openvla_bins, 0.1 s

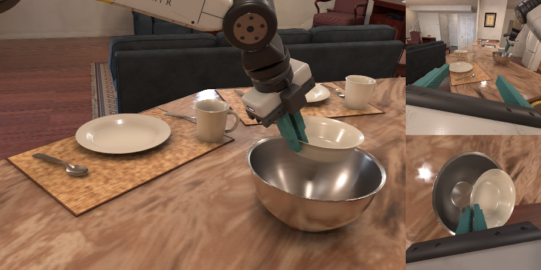R 169 11 709, 40 68 62, 75 -63 20, 7. L -702 -72 631, 88 -8 47, 44 55 -71, 110. Camera 497, 2 -90 -43

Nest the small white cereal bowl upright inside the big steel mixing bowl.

129 129 127 128 128 128 1 128 128 128 128 128 128 255
